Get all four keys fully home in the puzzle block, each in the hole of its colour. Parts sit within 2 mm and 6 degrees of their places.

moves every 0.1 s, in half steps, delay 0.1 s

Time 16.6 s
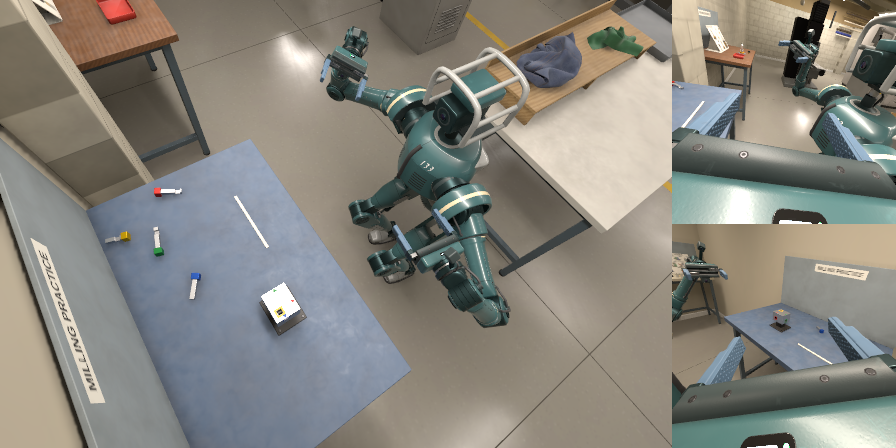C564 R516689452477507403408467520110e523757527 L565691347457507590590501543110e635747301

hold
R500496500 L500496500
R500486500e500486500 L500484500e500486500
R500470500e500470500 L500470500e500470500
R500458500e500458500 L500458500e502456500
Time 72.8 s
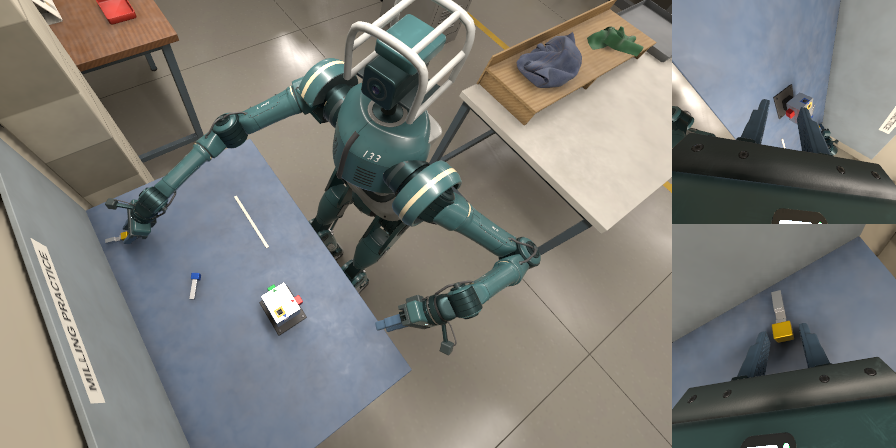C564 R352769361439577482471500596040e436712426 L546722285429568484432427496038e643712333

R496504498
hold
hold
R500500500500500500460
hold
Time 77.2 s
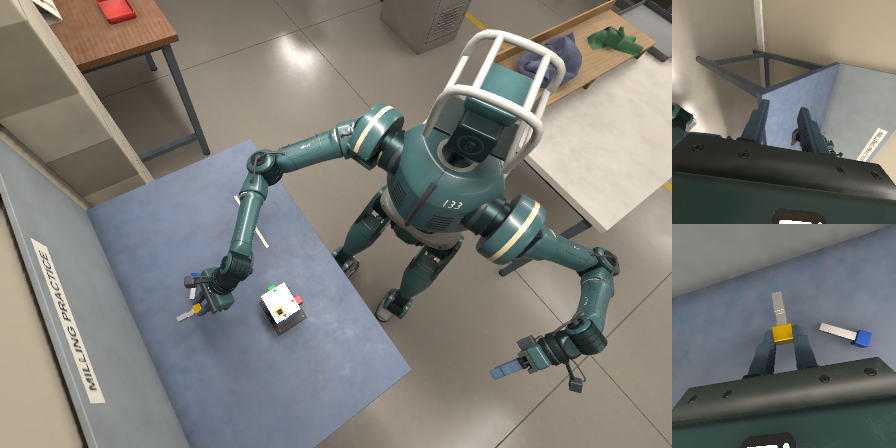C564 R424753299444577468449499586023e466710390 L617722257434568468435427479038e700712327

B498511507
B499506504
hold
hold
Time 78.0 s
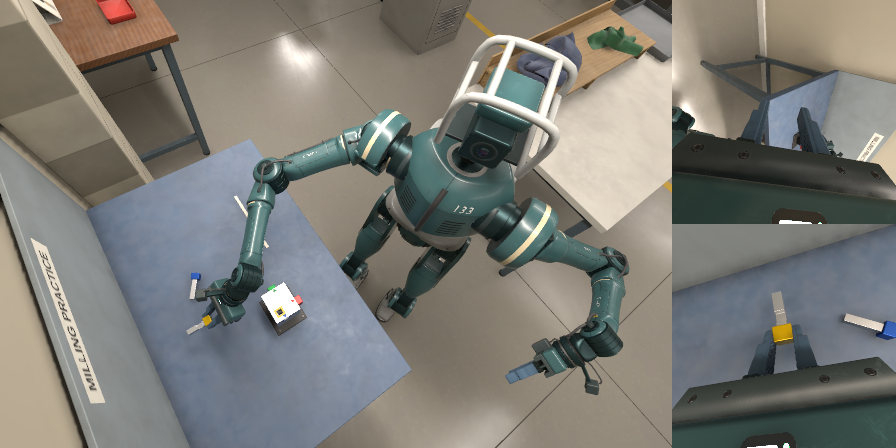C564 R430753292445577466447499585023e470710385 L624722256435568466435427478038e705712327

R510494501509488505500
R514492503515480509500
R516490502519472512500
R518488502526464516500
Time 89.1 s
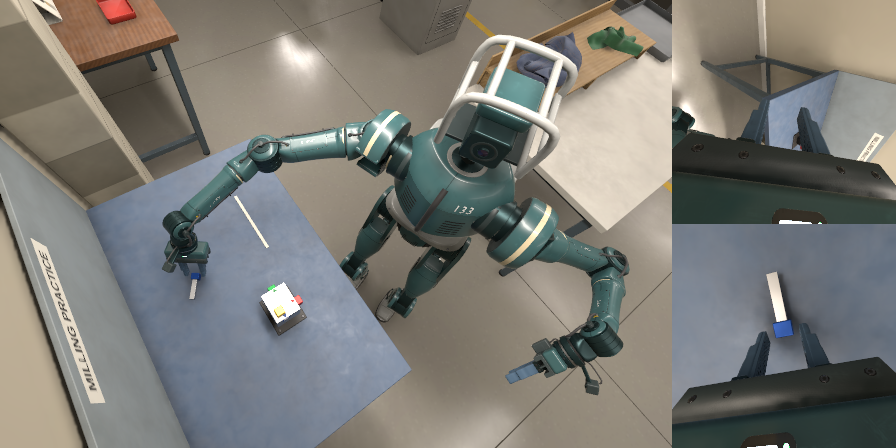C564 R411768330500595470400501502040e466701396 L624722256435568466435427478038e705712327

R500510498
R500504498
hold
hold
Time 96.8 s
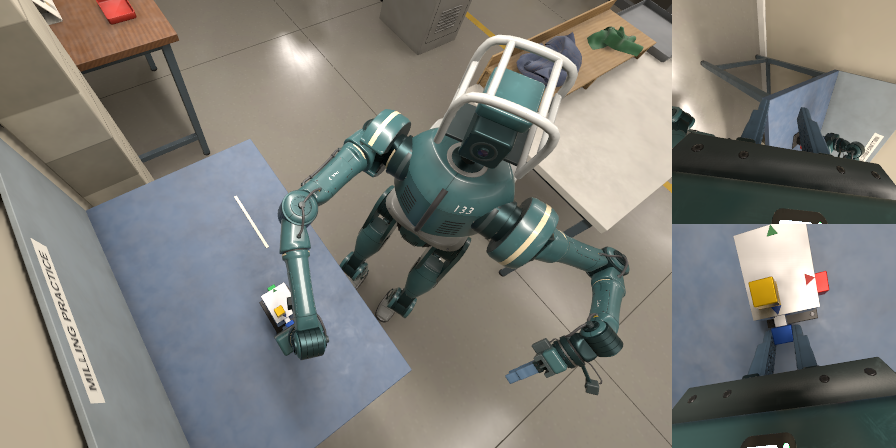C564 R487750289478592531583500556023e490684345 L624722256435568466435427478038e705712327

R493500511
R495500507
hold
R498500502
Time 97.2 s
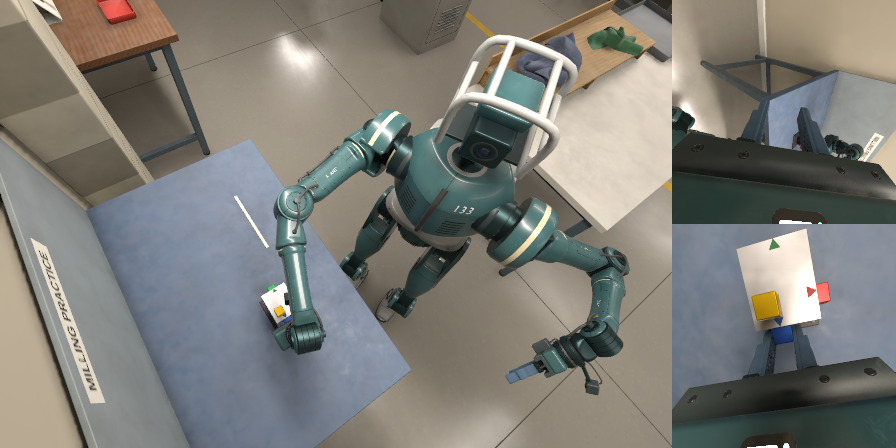C564 R486750291478592531583500556023e488684347 L624722256435568466435427478038e705712327

hold
R498500502500500500515
hold
hold
hold
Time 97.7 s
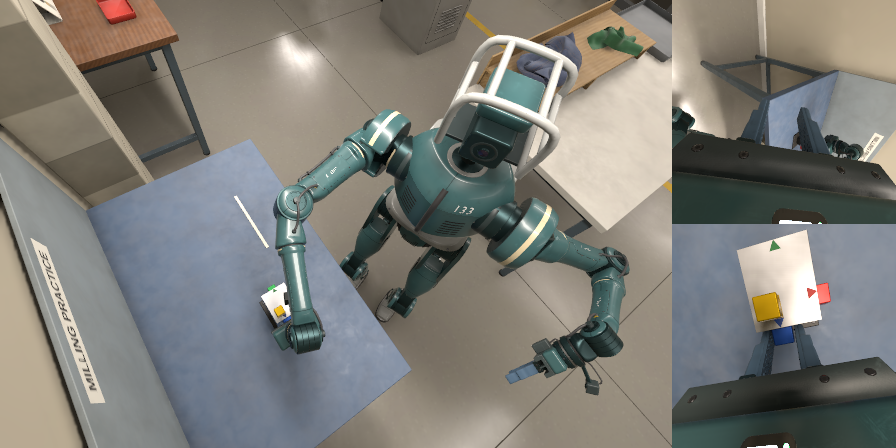C564 R485750292479593531583500556032e487684347 L624722256435568466435427478038e705712327

R502498502
R506486497
R507470491
R509450489498500500500
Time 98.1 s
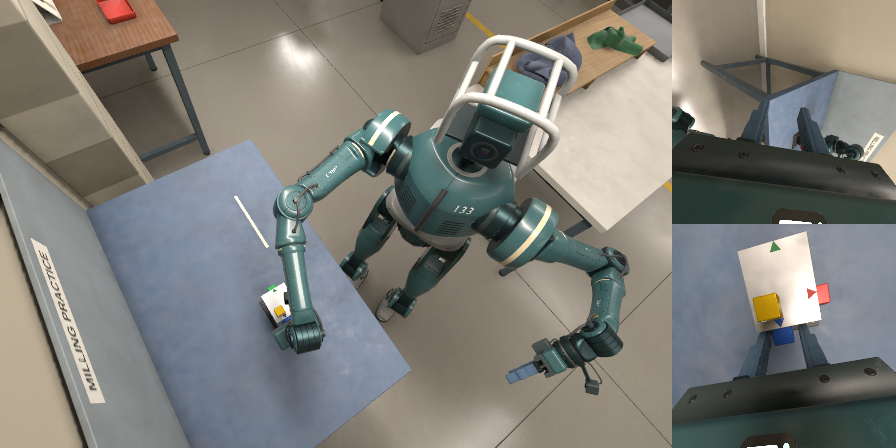C564 R485749292479592531583500556038e488683347 L624722256435568466435427478038e705712327

R510434495492498501500
R502436518480496500500
R492446543470492499500
R486458564468492499500
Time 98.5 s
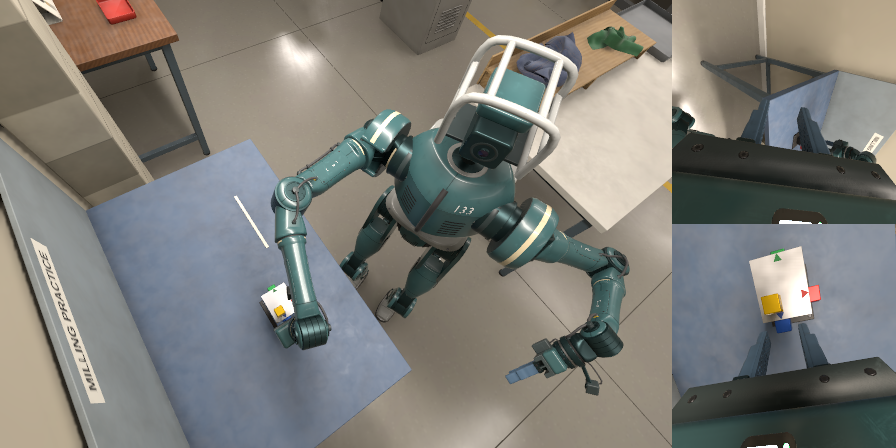C564 R487737291478594524582504557038e485676351 L624722255435568466435427478038e705712327

R487466576470494499500
R488474582472494499500
R487480588474494499500
R485486592474494499500
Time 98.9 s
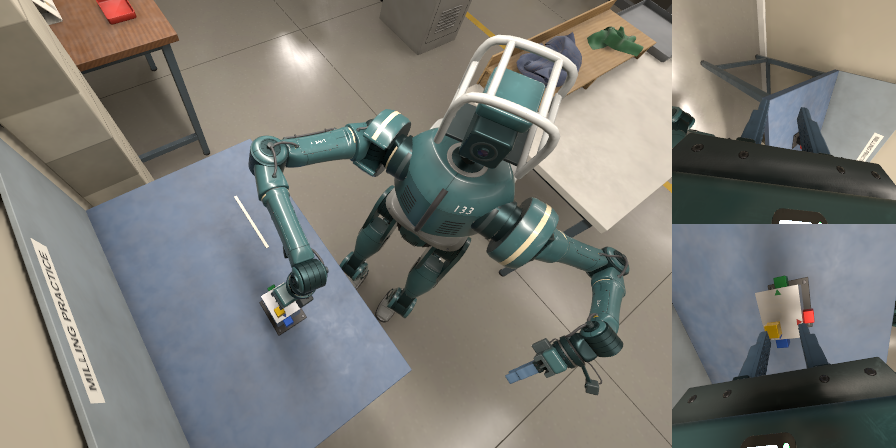C564 R484729306477597501579518559038e470671375 L624722256435568466435427478038e705712327

R487490590476494500500
R489496590476494500500
R489502588476494498500
R488506586474494499500
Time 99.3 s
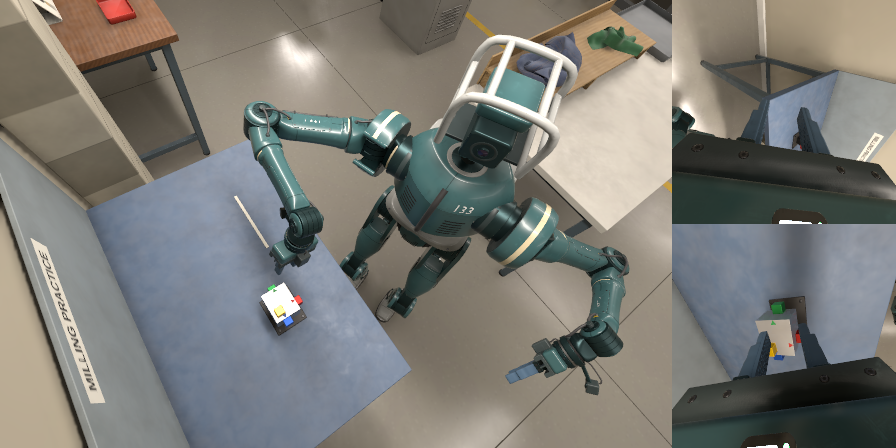C564 R482727326477595481576530558038e465674405 L624722256435568466435427478038e705712327

R490508579472492501500
R492508565472492501500
R495506551476494500500
R496508537486498499500
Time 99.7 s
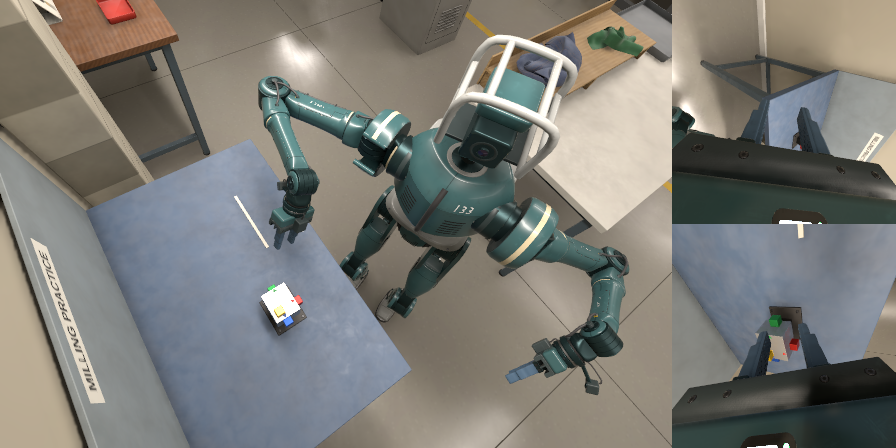C564 R480728342478589460573542555038e471682436 L624722256435568466435427478038e705712327

R498508524494498499500
R499504512
hold
hold
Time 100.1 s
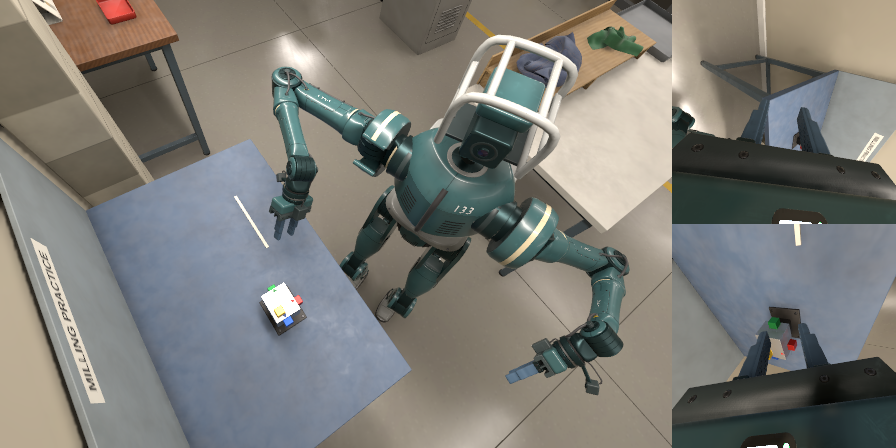C564 R479729348479586454572546553038e478685447 L624722256435568466435427478038e705712327

hold
hold
hold
hold
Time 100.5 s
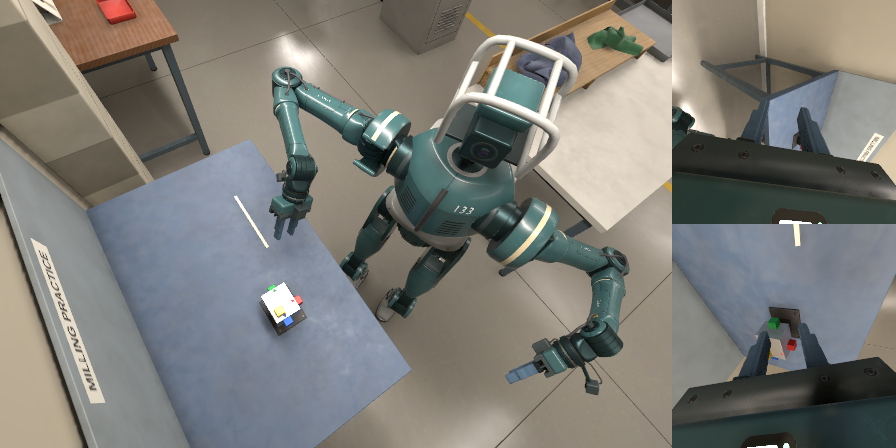C564 R479729348479586454572545553038e478685447 L624722256435568466435427478038e705712327

hold
hold
hold
hold
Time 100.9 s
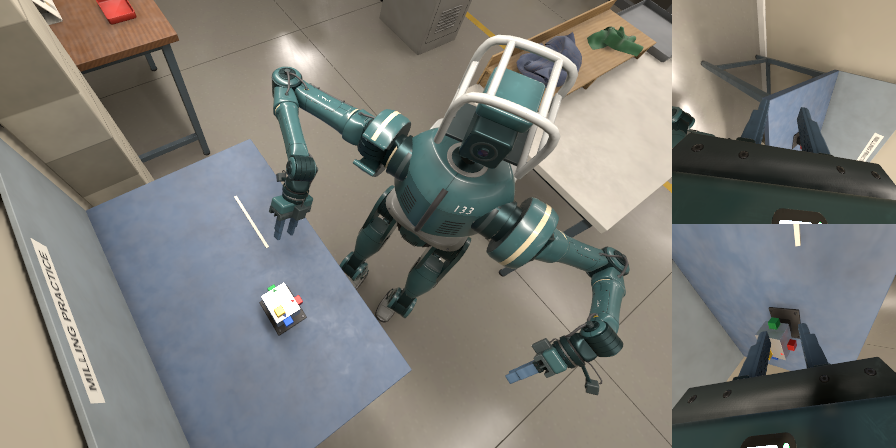C564 R479729348479586454572545553038e478685447 L624722256435568466435427478038e705712327

done
